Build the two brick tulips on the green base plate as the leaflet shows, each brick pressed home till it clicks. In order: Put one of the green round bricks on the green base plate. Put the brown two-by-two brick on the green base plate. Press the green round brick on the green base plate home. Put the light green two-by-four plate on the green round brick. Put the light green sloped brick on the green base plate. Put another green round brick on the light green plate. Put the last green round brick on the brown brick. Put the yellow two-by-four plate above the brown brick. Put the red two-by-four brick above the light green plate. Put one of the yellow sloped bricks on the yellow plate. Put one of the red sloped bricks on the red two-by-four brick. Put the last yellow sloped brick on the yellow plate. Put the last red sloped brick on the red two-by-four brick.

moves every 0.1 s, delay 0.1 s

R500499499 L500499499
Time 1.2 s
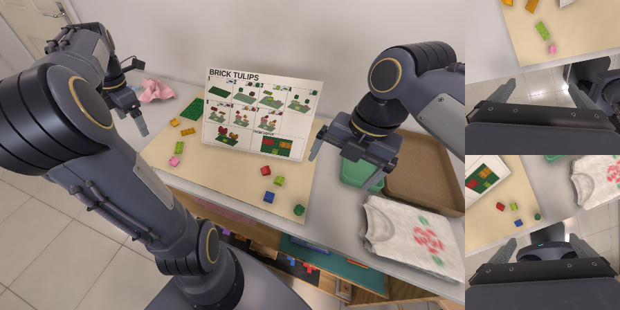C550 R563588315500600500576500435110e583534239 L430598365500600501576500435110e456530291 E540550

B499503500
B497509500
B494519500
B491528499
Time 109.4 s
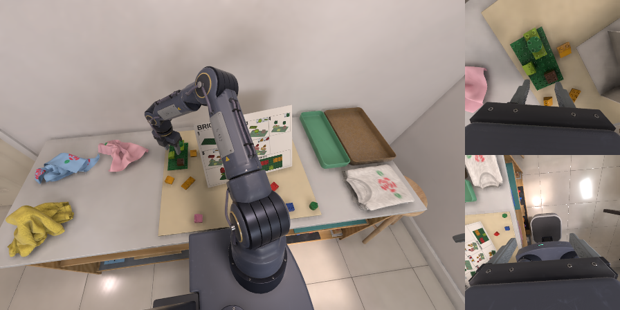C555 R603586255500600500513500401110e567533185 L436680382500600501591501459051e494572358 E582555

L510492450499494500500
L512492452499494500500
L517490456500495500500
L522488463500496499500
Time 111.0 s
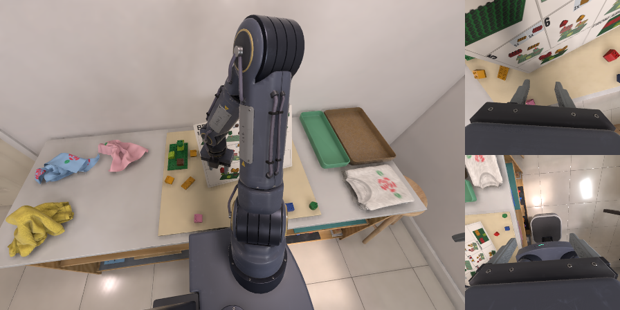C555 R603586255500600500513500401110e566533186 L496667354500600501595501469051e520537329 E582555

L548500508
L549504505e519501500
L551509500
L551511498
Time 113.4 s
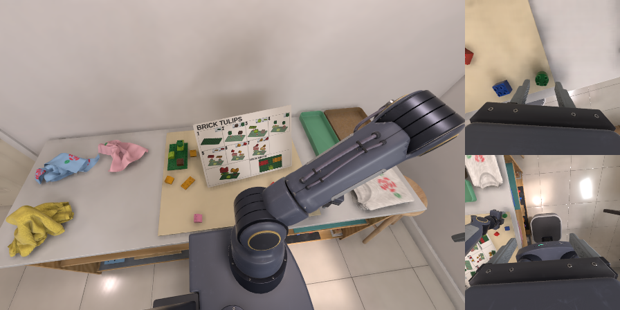C555 R603586255500600500513500401110e566533186 L591694327499600501595501469051e581559310 E582555

L499501500500500500497
L499503501500500500493
L499507502
L499510503500501500500
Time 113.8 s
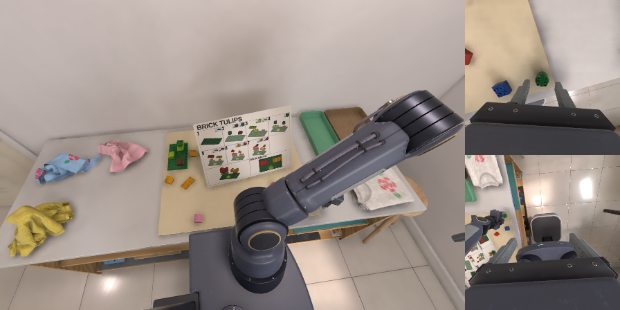C555 R603586255500600500513500401110e566533186 L591695327499600501595501469045e582560312 E582555

L499513502
L499513500
L499510500
L499506500
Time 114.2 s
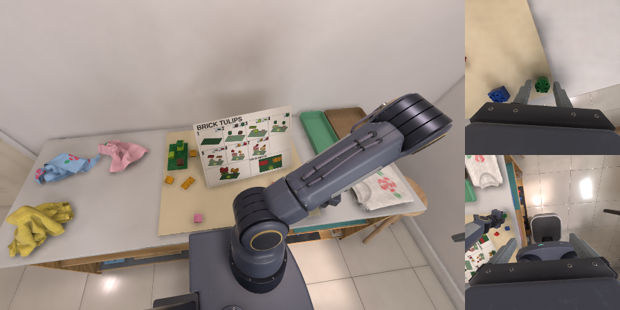C555 R603586255500600500513500401110e566533186 L590701328499600501595501469044e584565315 E582555

L499502499
hold
hold
hold
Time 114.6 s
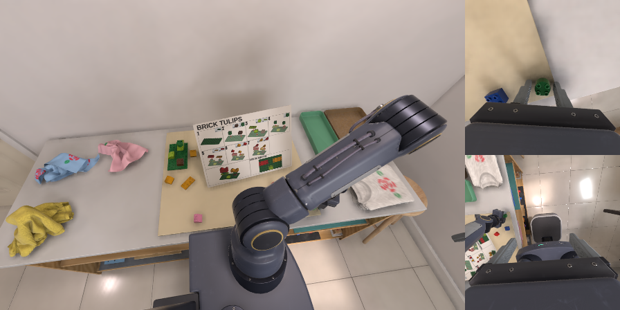C555 R603586255500600500513500401110e566533186 L590702328499600501595501469044e584565316 E582555

L499500500500500500460
L499500500500500500460
L499499499500500499460
hold
L499499500500500500461
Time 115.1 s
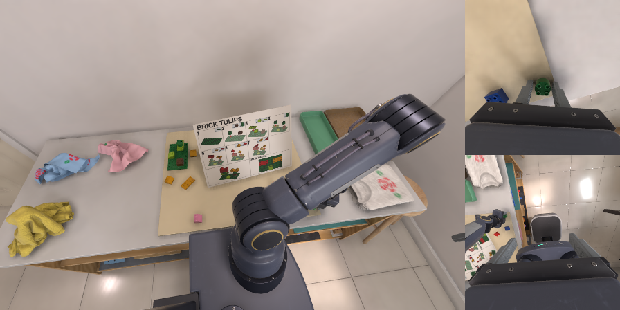C555 R603586255500600500513500401110e566533186 L590702328500600501595500469031e583565317 E582555

hold
hold
hold
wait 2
L499493499
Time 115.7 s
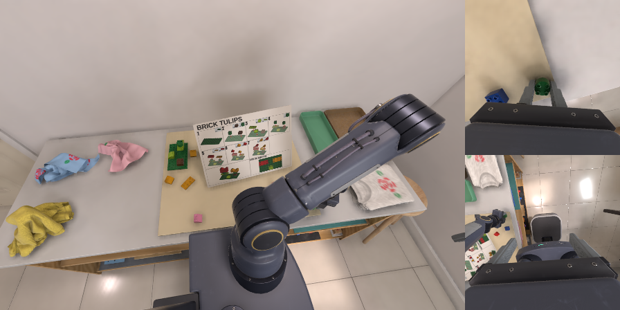C555 R603586255500600500513500401110e566533186 L590702328500600501595500469030e584565316 E582555

L498485499
L495476501
L490471505
L477474514
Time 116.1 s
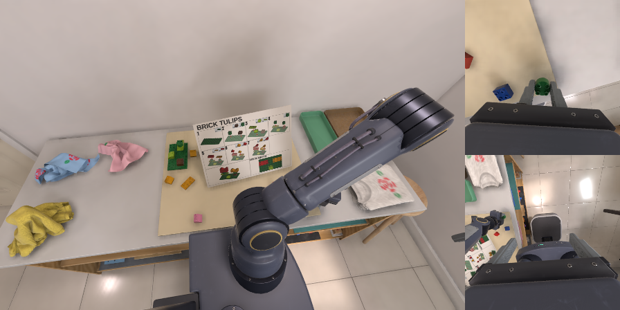C555 R603586255500600500513500401110e566533186 L588693329500600501595500469030e579557313 E582555

L464480523
L458484528
L458484528
L460485527
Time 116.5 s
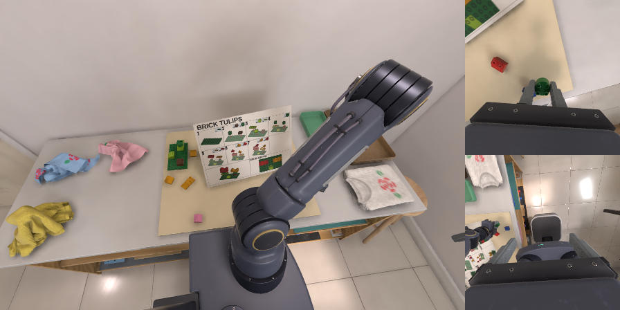C555 R603586255500600500513500401110e566533185 L573686340500600500595500469030e566550323 E582555

L459486528
L459487527e472491514
L458487526
L455485520500498500500
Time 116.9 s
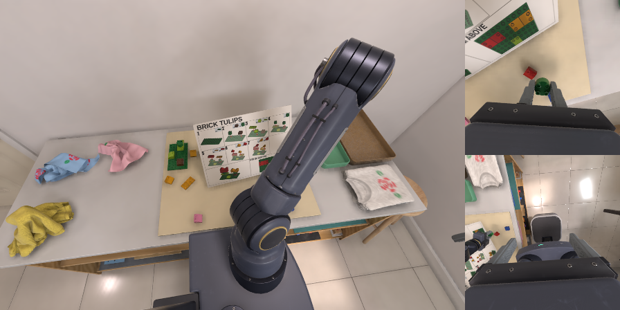C555 R603586255500600500513500401110e566533186 L556680352500600500595500468030e552546330 E582555

L451484514500496500500
L449485508501495500500
L449487504501494501500
L449487504500493501500
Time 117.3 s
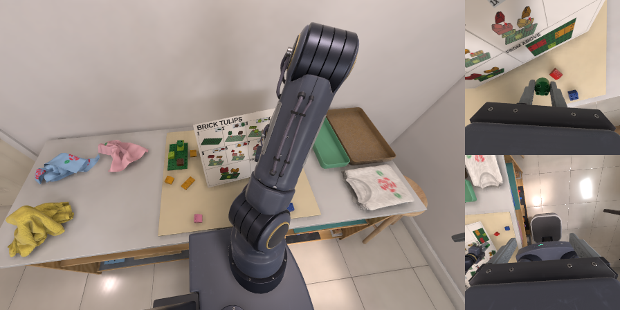C555 R603586255500600500513500401110e566533186 L535674356500600501597500475030e537540331 E582555

L449486505500493500500
L451487504500494500500
L451488501500494501500
L449491496500496501500
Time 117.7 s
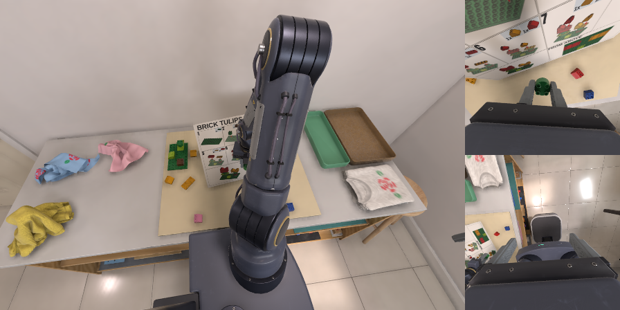C555 R603586255500600500513500401110e566533186 L514669358500600501599500485030e526537329 E582555

L450495491500498500500
L449498485
L449499483
L450501482
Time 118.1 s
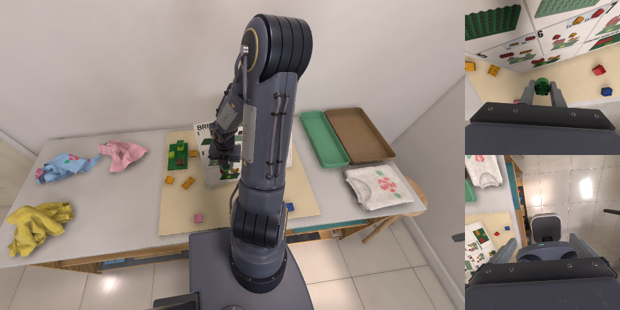C555 R603586255500600500513500401110e567533186 L493667354500600501599500487030e519538331 E582555

L449502482
L451504486500498501500
L452506491500496501500
L453510499500494500500
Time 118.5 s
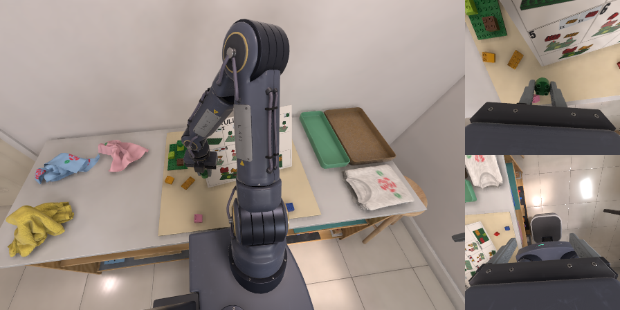C555 R603586255500600500513500401110e567533186 L472669348500600501599500489030e512543338 E582555

L451512504500491500500
L450513507500490500500
L451513508500490501500
L455514512500491501500e478532521
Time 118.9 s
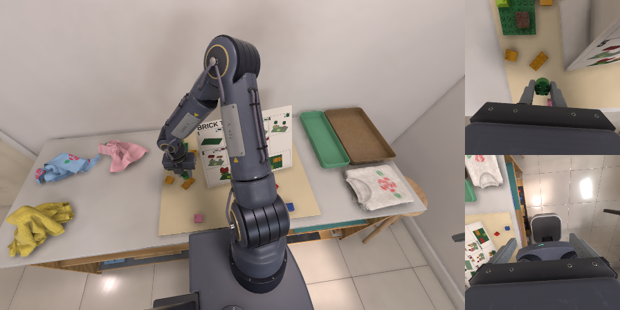C555 R603586255500600500513500401110e567533186 L451675351500600500600500503030e501556349 E582555

L463515518501493500500e482532519
L476517531501496500500e489530517
L490517541
L497516547
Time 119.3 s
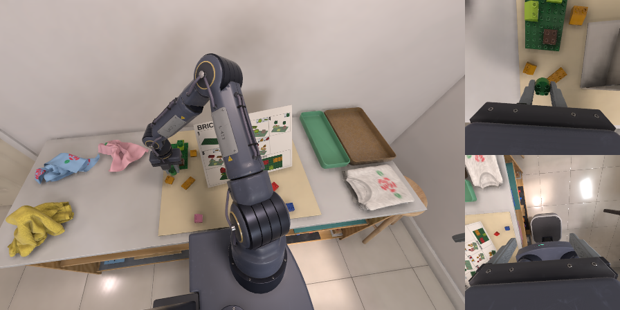C555 R603586255500600500513500401110e567533185 L440682364500600500600500510030e496569357 E582555

L499515546
L500518540
L501520529
L501519518
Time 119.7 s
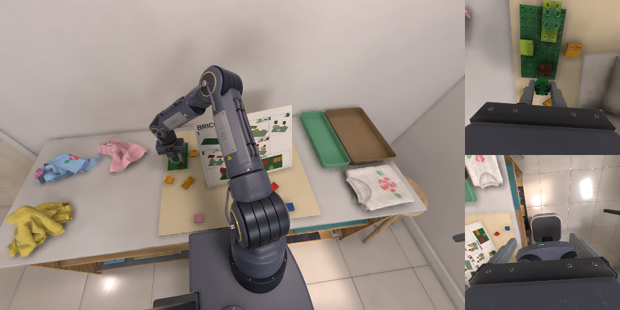C555 R603586255500600500513500401110e567533185 L440690381500600500600500510030e496580362 E582555

L501514508
L500507502
L499502500
hold
